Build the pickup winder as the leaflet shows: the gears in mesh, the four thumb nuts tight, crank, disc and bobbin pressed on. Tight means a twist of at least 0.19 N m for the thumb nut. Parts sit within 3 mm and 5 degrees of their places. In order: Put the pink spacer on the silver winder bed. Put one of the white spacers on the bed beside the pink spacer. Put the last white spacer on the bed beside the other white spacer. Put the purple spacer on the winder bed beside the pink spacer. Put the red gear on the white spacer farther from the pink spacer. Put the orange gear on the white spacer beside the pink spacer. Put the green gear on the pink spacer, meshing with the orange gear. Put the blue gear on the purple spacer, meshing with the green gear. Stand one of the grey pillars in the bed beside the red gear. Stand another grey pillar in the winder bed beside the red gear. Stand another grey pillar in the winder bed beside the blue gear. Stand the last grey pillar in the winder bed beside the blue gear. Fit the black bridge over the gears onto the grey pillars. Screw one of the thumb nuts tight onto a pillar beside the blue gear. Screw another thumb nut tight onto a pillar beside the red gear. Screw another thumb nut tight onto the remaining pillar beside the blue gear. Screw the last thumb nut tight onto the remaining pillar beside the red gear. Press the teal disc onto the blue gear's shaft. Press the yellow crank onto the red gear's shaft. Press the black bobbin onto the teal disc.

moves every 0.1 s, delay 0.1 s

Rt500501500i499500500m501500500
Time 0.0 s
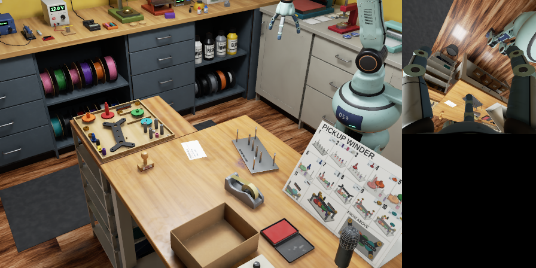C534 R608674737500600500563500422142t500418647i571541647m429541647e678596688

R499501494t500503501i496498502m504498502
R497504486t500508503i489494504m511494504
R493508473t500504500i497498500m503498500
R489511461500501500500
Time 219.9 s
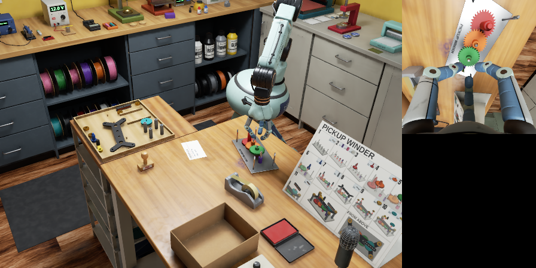C534 R563724582501600500599500517026t500479646i518511646m481511647e592618651

hold
R500498500
hold
R500500500
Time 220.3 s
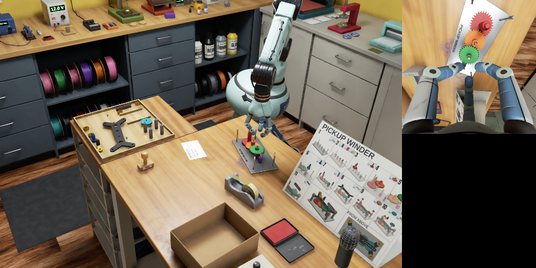C534 R563721582501600501599499516026t500479646i518511646m481511647e592617653

B499501500
B497503500
B492508500
B486514500
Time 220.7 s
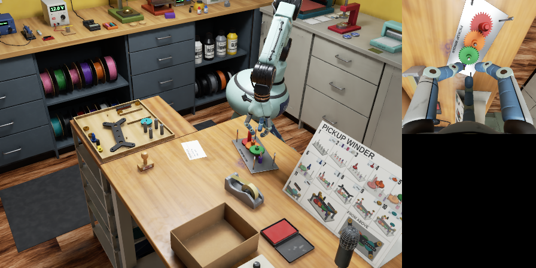C534 R563722583501600501599499516026t500479646i518511646m481511647e591617653

B479520500
B474525500
B470530500
B468532500
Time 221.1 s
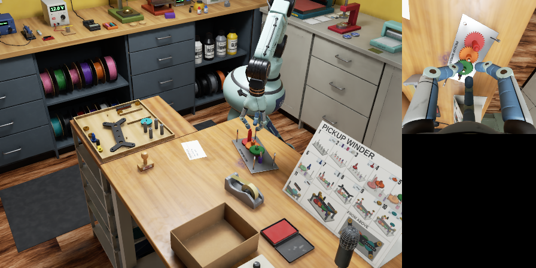C534 R558721598501600501599499516026t500479646i518511646m481511647e587617668

B466534499
B464535499
B464535500
B465535500
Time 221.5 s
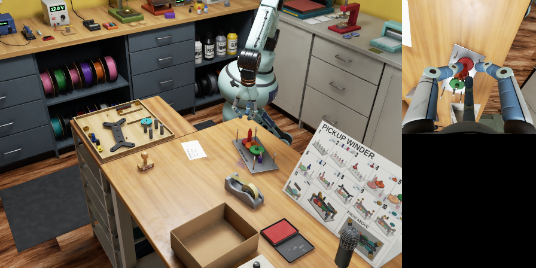C534 R552721616501600501599499515026t500479646i518511646m481511647e582617684

B467533500
B470529500
B474525500
B479521500
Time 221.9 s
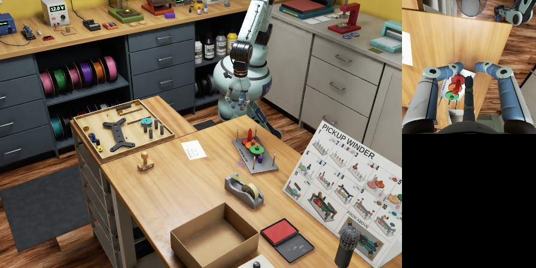C534 R546721637501600501599499515026t500479646i518511646m481511647e574617707

B484516500
B490511500
B495505500
B496500500
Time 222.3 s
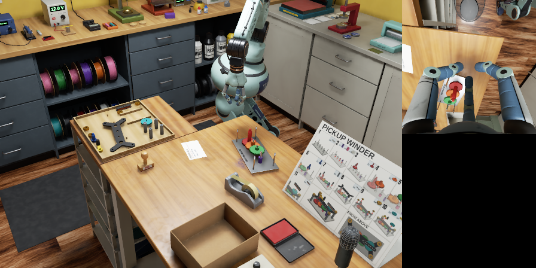C534 R544721644501600501599499515026t500479646i518511646m481511647e572617714

B490497500
B481496500
B472495500
B465494499
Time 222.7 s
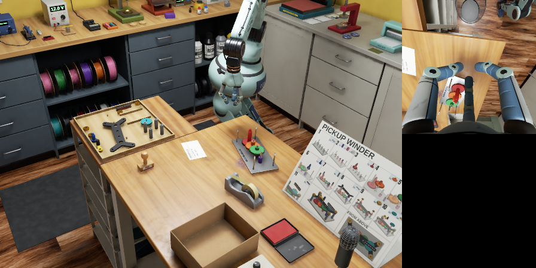C534 R539721645501600501599499516026t500479646i518511646m481511647e568617715

B458493499
B452492500
B445491500
B441490500
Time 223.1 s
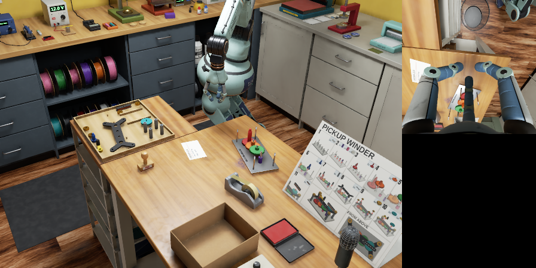C534 R520721651500600501599499515026t500479646i518511646m481511647e552617720

B437489500
R500500500 B435489500
B432488500
B430488500
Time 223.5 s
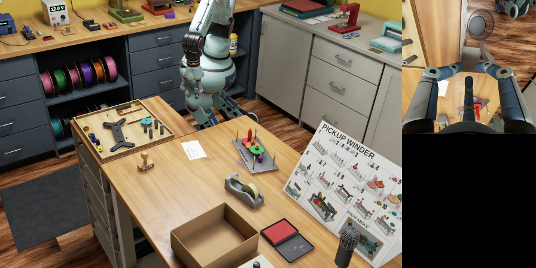C534 R494721660501600501599499515026t500479646i518511646m481511647e526617729

B430487500
B431488500
B433488499
B436489499
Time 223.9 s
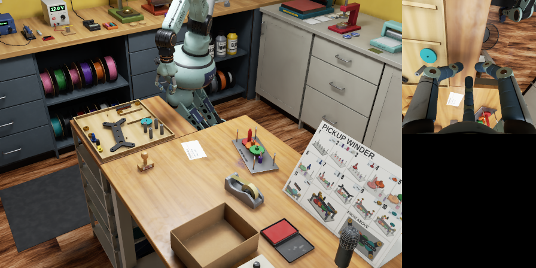C534 R460721671501600501599499515026t500479646i518511646m481511647e489617741

B438489500
B443490500
B448491500
B455492500
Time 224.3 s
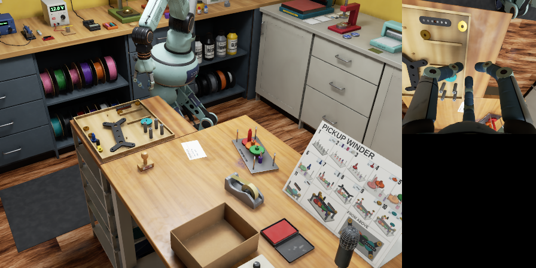C534 R436721679501600501599499515026t500479646i518511646m481511647e465617749

B461493500
B469495500
B476496500
B484497500
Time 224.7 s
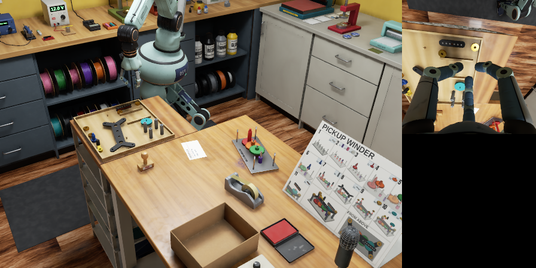C534 R422721683501600501599499515026t500479646i518511646m481511647e451617753

hold
B498498500
B497495500
B494491500
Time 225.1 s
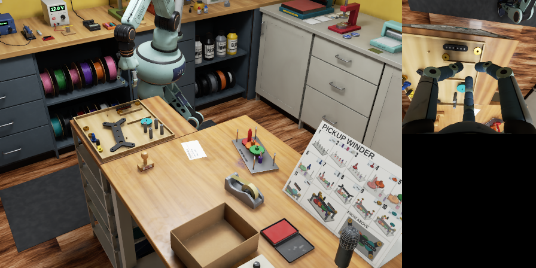C534 R421721684501600501599499515026t500479646i518511646m481511647e449617754

B491486500
B488481500
B486477500
B484474500
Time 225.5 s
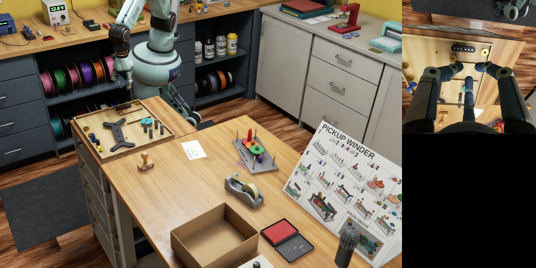C534 R414721680501600501599499515026t500479646i518511646m481511647e444617750

B482471500
B480468500
B479466500
B478464500
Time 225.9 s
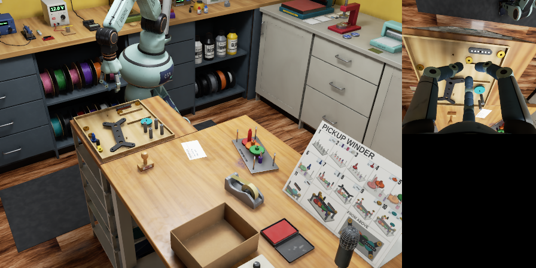C534 R399721671501600501599499515026t500479646i518511646m481511647e427617741

B477462500
B476462500
B476462500
B477463500
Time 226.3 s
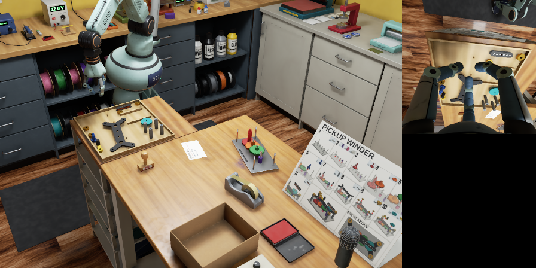C534 R384721662501600501599499515026t500479646i518511646m481511647e415617733

B478464500
B479466500
B481468500
B483471500
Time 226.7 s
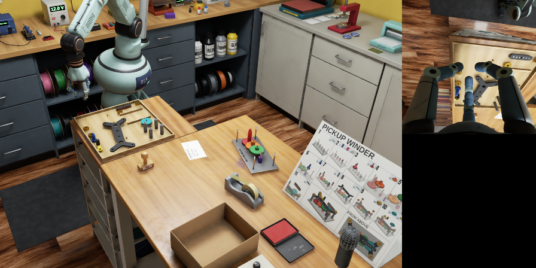C534 R368722653501600501599499515026t500479646i518511646m481511647e399617724

B484473500
B485477500
B488481500
B491485500
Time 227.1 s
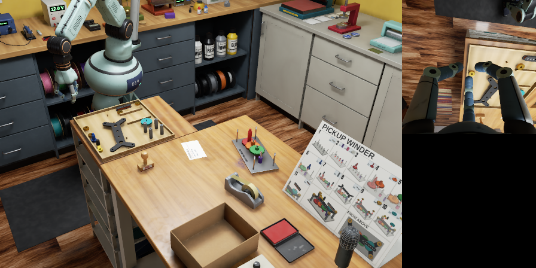C534 R357722647501600501599499515026t500479646i518511646m481511647e387617717

B494490500
B497495500
hold
hold
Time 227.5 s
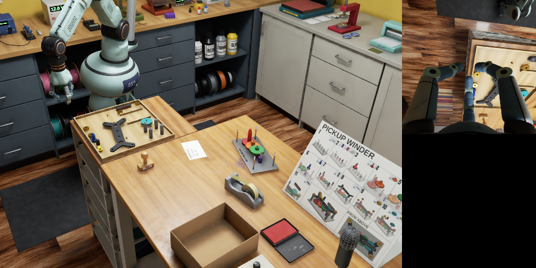C534 R353721644501600501599499515026t500479646i518511646m481511647e382617714

hold
hold
hold
R505501495500503500500
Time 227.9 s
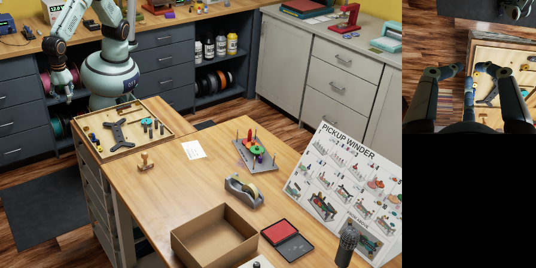C534 R354721645501600501599499515026t500479646i518511646m481511647e382617714

R511502488500506500500
R517503480500510500500
R522504474500514500500
R525505472500516500500
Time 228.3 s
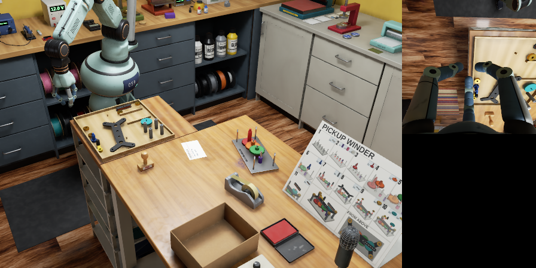C534 R360722637501600501600499501026t500479646i518511646m481511647e385621710

R525505472500516500500
R525505472499515500500
R525505472499515500500
R527504472500515499500
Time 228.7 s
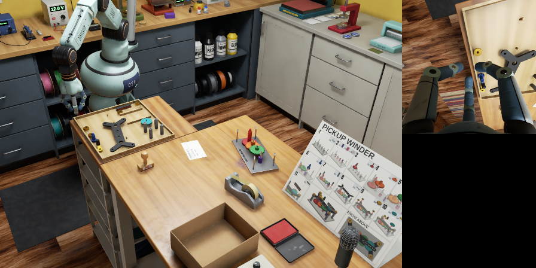C534 R370724626500600501598500481026t500479646i518511646m481511647e387627705

R526503472500515499500
R525504472499516500500
R523506474499514500500
R516508482499509500500
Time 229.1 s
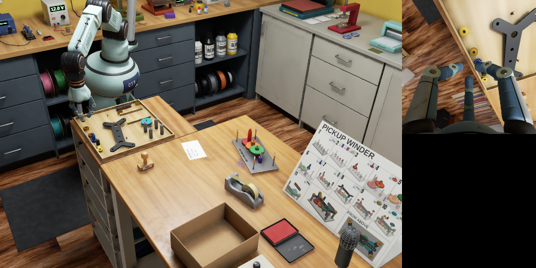C534 R381726614501600501591500458026t500479646i518511646m481511647e391637697

R509510491
R505511496
R505511497
R505511497
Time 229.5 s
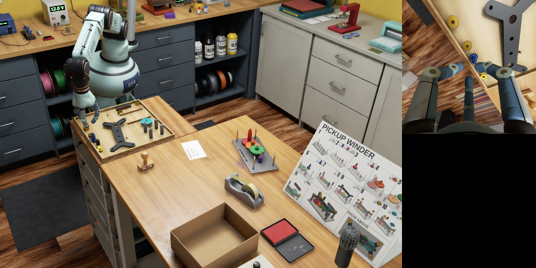C534 R386731610501600500589499453026t500479646i518511646m481511647e393644693

R505511497
R502507498
R500504499
hold
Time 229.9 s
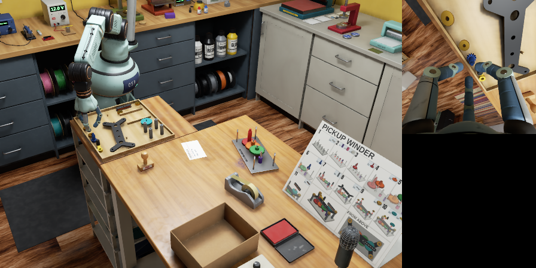C534 R387734609501600500589499454026t500479646i518511646m481511647e393646692

R500502500
hold
hold
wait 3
R502503500
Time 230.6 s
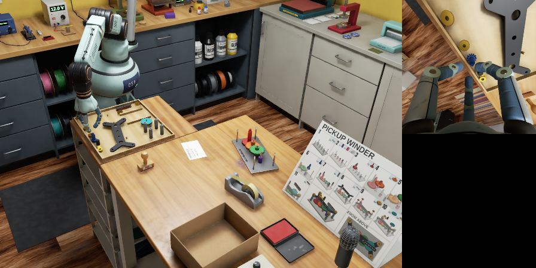C534 R387735609501600500589499454026t500479646i518511646m481511647e393647692

R504505500
R505506501
R504506501
R502507500
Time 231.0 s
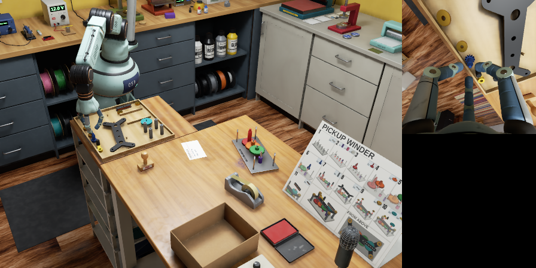C534 R389737610501600500589499454026t500479646i518511646m481511647e394647692

R501509499
R500510499
R500510500
R500511500
